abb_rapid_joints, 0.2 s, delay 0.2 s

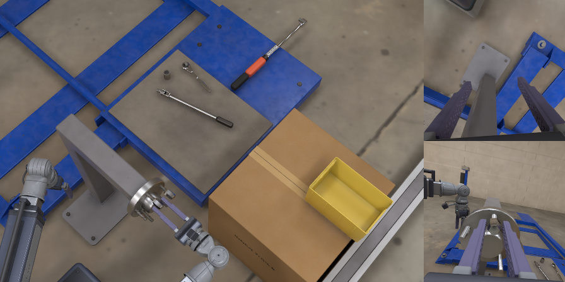R joints 2 50 52 90 -92 85, 553 48 669, 0 100 1, 100 -1 9, 28. L joints 36 2 12 0 -90 0, 386 412 429, 0 0 -100, -58 81 0, 80. Torso joints 178. Camera 238 -427 2318, 32 28 -91, 67 -74 1
T_ROB_R: MoveAbsJ [2.4,50.5,51.8,90.4,-92.1,84.6], vmax, fine, tool0;
T_ROB_R: g_MoveTo 27.6;
T_ROB_L: MoveAbsJ [35.7,2.5,11.8,-0.1,-90.0,0.0], vmax, fine, tool0;
T_ROB_L: g_MoveTo 80.0;
Set_torso [177.9];

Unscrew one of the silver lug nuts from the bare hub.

T_ROB_R: MoveAbsJ [2.3,49.6,50.8,90.3,-91.6,129.3], vmax, fine, tool0;
T_ROB_R: g_MoveTo 9.6;
